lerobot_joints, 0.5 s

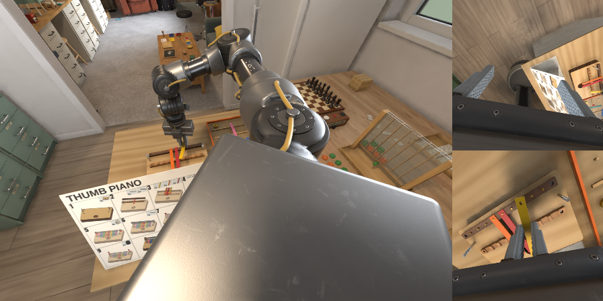R joints 87 62 -103 106 -75 -6 22, 448 -439 901, 0 0 -100, -93 -37 0, 13. L joints 127 -10 -141 44 -84 66 129, 624 108 1249, 0 0 -100, 0 -100 0, 110. Torso joints 783. Head -66 52. Camera 81 -69 1472, 25 -56 -79, -91 -41 0
{"right_j1.pos": 86.8, "right_j2.pos": 62.1, "right_j3.pos": -103.2, "right_j4.pos": 106.2, "right_j5.pos": -75.0, "right_j6.pos": -6.1, "right_j7.pos": 22.0, "right_grip.pos": 12, "left_j1.pos": 127.3, "left_j2.pos": -10.5, "left_j3.pos": -141.5, "left_j4.pos": 43.6, "left_j5.pos": -83.7, "left_j6.pos": 65.6, "left_j7.pos": 129.4, "left_grip.pos": 100, "t1.pos": 782.7, "pan.pos": -66.1, "tilt.pos": 51.9}

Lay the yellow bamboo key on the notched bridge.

{"right_j1.pos": 84.8, "right_j2.pos": 57.9, "right_j3.pos": -106.3, "right_j4.pos": 104.0, "right_j5.pos": -70.6, "right_j6.pos": -7.7, "right_j7.pos": 7.0, "right_grip.pos": 0, "left_j1.pos": 127.1, "left_j2.pos": -10.3, "left_j3.pos": -140.9, "left_j4.pos": 43.7, "left_j5.pos": -83.9, "left_j6.pos": 65.0, "left_j7.pos": 129.4, "left_grip.pos": 100, "t1.pos": 784.1, "pan.pos": -65.9, "tilt.pos": 51.9}
